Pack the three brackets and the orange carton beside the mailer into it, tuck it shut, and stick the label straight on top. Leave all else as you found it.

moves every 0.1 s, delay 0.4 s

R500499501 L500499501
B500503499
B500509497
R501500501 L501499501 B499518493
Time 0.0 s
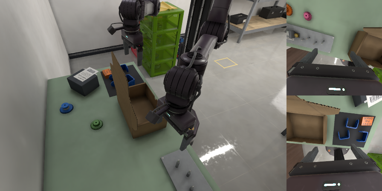C544 R487602419500600500445500583110e511567505 L523615325500600500445500583110e566565405

B498527489
B498536487
B499543485
B499548482
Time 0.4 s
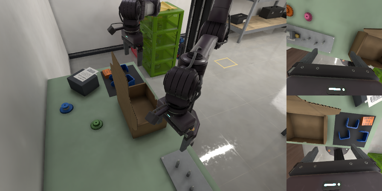C544 R488602418500600500445500584110e512567503 L523615324500600500445500584110e567565403

B498551480
B498554480
B498555480
B498555479
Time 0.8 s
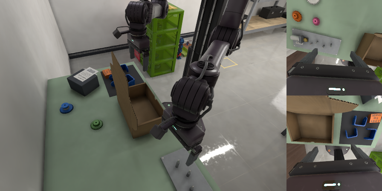C544 R496602407500600500449500586110e521567493 L526615312500600500449500586110e573565391

B498552480
B498549482
B498544484
B499537486
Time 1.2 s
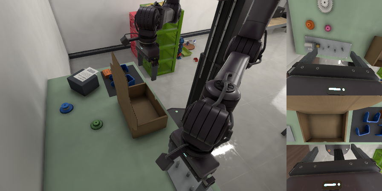C544 R504602394500600500454500589110e536567476 L529615296500600500454500589110e581565371

B499529489
R500499503 B499521492
B499512495
hold
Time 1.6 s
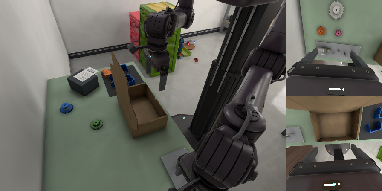C544 R512602377500600500460500591110e548567460 L532616279500600500459500591110e587565352

hold
hold
hold
hold
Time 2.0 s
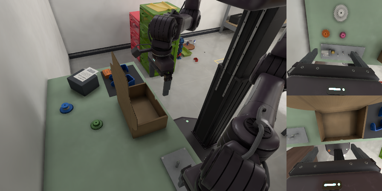C544 R515602372500600500462500592110e554567452 L532616273500600500461500592110e590565344

R493509515496499509478 L505497509488501505460
R483519532491497517500 L507493519475502509460
R481521543490496518500 L509488526469503510460
R481519543491496516500 L508486526470503509500
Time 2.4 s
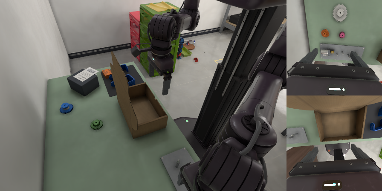C544 R514602373500600500461500592110e553567452 L532615274500600500461500592110e589565344

R479519538493496513500 L505491525475505508500e568471453
R477520535495495510500 L502495523480507507460e541466444
R475521536498495507500 L500497523484507506460e517468444
R476521539499495505500 L501498525488507506461e500473451
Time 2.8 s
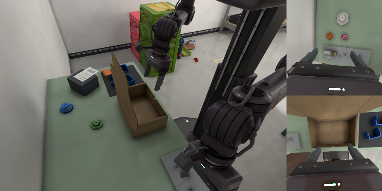C544 R507609386479597488457502590088e552567473 L534612281489593465462529588110e613566349

R478519541499495503500e516491519 L499500533493511506500e499483473
R479518542500495502500e513493513 L494503540498515506500e505492493
R479518541501494500500e511497506 L490506539504514506500e512496504
R479519542502494498500 L487509531510512505500
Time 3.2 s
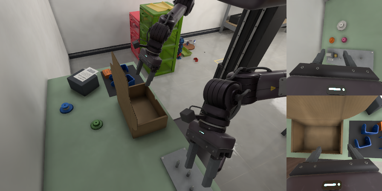C544 R497618402467592480451501587088e554561493 L535609291475577441466550580053e633552326

R478518541503494497500 L486509523513510504500
R479518538503494496500 L488509519515509504500
R486511524 L488509518516508503500
R496503509 L488510518518508503500
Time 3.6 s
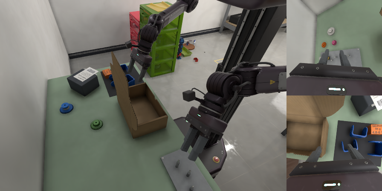C544 R487627420468592478443500582088e560558499 L531611307457574448478548585036e636547319

L487510518521508504500e493513516
R502499500 L487510518523508504500
L492506512517505502500
L497502504
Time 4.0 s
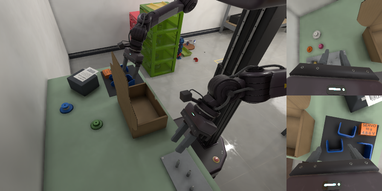C544 R479633432473594478438500578088e559558499 L525616315448580471488526596036e641548327

hold
L501499500
hold
hold
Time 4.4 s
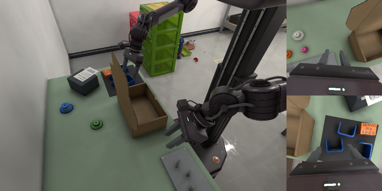C544 R479633432473594479438500578088e559558499 L520619321443582498496500600036e637553331

hold
R501499501 L501499500
hold
hold
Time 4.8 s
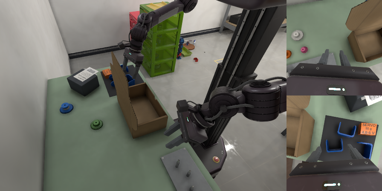C544 R479633433473594479438500578088e559558499 L520619321443582498496500600036e637553331

hold
R499516500
R498532498500499499500
R498532499
R499522499
R500511500
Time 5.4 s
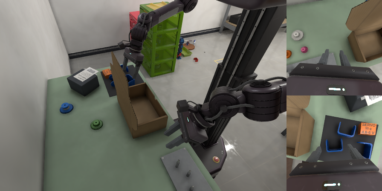C544 R480633433473594479438500578088e559558499 L520619321443582498496500600036e637553331

hold
hold
R501499501500500500460
R501500501500500500460
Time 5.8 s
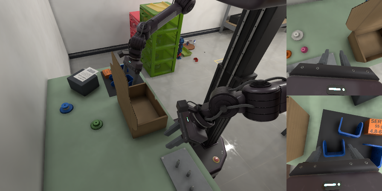C544 R478645432474594478437500578088e556560496 L520619321443582498496500600036e637553331

R501500501500500500460
hold
R501499500500500500460
R501499500500500500460
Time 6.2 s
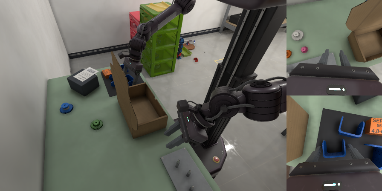C544 R479646432474594478437500578088e556560496 L520619321443582498496500600036e637553331

R500499500500500501490
R500499501500500501490
R501496501500500500490
R501477501
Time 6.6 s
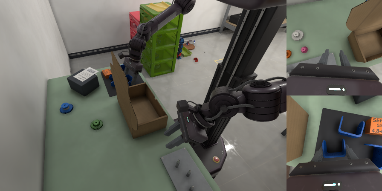C544 R479646432474594478437500578066e556560496 L520619321443582498496500600036e637553331

R501458499500501500500
R501453489500503500500
R500459476500504500500
R499470463500505500500
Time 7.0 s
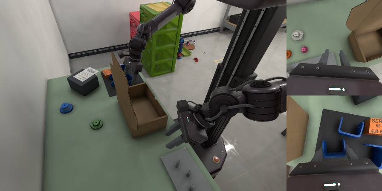C544 R479644432474594479437500578066e556559497 L520619321443582498496500600036e637553331

R500482454500505499500
R504490450500506500500
R509495449500505500500
R512497451500505500500
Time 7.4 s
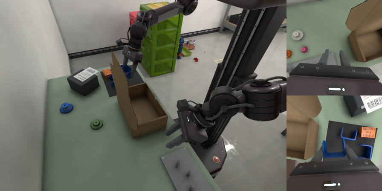C544 R478626425472594480441500581066e558560495 L520619321443582498496500600036e637553331

R512497452500505501500
R513498452500505500500
R513499452499505500500
R512500451499505500500
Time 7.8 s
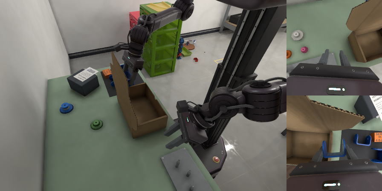C544 R481622403471594482448500585066e552564484 L520619321443582498496500600036e637553331

R512502451500505500500
R513509454500505500500 L501499501
R513515461499505500500
R508511478499503500500
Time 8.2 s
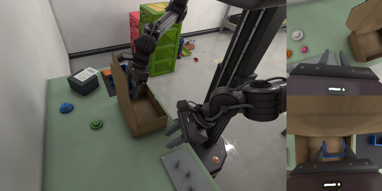C544 R486622384470594485454500589066e542565473 L520619321443582498496500600036e637553331

hold
R501499502
hold
hold
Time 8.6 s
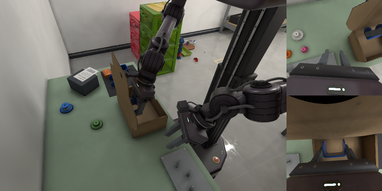C544 R492627362469594488462500592066e535564457 L520619321443582498496500600036e637553331

hold
R500514500
R500529501500500501500e495497494
R500534502e495497493
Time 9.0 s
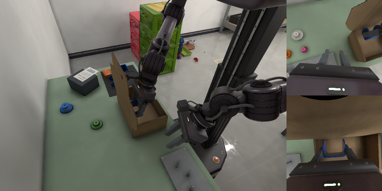C544 R492627362469594487462500593066e535563455 L520619321443582498496500600036e637553331

R499532503
R499525502
R498515500499500500514
R499507500499500500512
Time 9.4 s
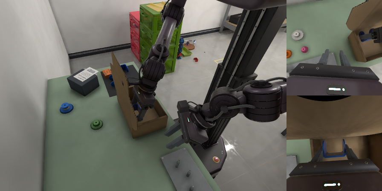C544 R492634362468594488462499593066e534563454 L520619321443582498496500600036e637553331

hold
hold
hold
hold
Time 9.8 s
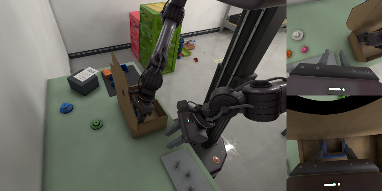C544 R491645362468594487462500593066e534562450 L520619321443582498496500600036e637553331

R501495502
R502474502
R503452503
R500445510500501500500
